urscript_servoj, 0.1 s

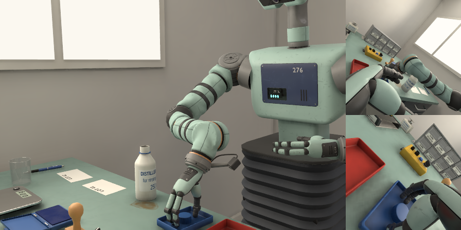R joints 63 19 -58 81 50 -95 99, 569 0 16, 0 -1 -100, 100 -4 0, 51, tips 12 8 104, 20 73 105, 6 70 105. L joints 5 76 -36 139 -132 -11 -82, 315 118 169, -12 -99 -5, -99 12 5, 81, tips 13 11 103, 18 -89 104, 4 -89 105. Torso joints 230. Camera 1099 522 365, -68 -72 -14, -72 69 -2
servoj([1.1014, 0.3291, -1.0122, 1.4054, 0.8687, -1.6665, 1.7195]) # right
rq_move(95) # right
set_thumb([0.012, 0.008, 0.104]) # right
set_index([0.020, 0.073, 0.105]) # right
set_middle([0.006, 0.070, 0.105]) # right
servoj([0.0835, 1.3306, -0.6263, 2.4257, -2.3015, -0.1857, -1.4373]) # left
rq_move(0) # left
set_thumb([0.013, 0.011, 0.103]) # left
set_index([0.018, -0.089, 0.104]) # left
set_middle([0.004, -0.089, 0.105]) # left
set_torso([0.230])

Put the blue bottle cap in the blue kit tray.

servoj([1.1083, 0.3323, -0.9988, 1.4217, 0.8874, -1.6957, 1.7247]) # right
rq_move(160) # right
set_thumb([0.013, 0.025, 0.102]) # right
set_index([0.019, 0.064, 0.105]) # right
set_middle([0.006, 0.063, 0.104]) # right
servoj([0.0822, 1.3307, -0.6249, 2.4267, -2.3015, -0.1852, -1.4380]) # left
set_thumb([0.012, 0.011, 0.103]) # left
set_index([0.018, -0.089, 0.105]) # left
